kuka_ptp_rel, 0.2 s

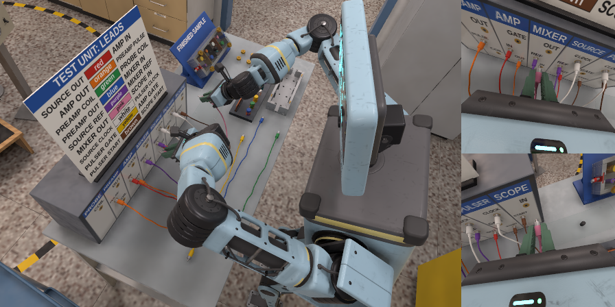R joints 134 46 -123 116 -130 62 -89, 580 -246 1050, 71 -9 -70, -11 -99 1, 13. L joints 131 11 -118 100 -121 70 -74, 582 32 1050, 72 8 -69, 10 -99 0, 13. Torso joints 466. Base. Camera 256 506 1895, 14 -55 -82, -92 -38 10

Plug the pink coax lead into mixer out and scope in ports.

R: PTP_REL {A1 -1.59, A2 -2.24, A3 -1.20, A4 -5.06, A5 0.09, A6 -6.27, A7 -3.25}
R: GRIP(0.0)
L: PTP_REL {A1 -2.44, A2 -0.42, A3 -0.89, A4 -4.57, A5 -2.07, A6 -5.62, A7 -4.63}
L: GRIP(0.0)
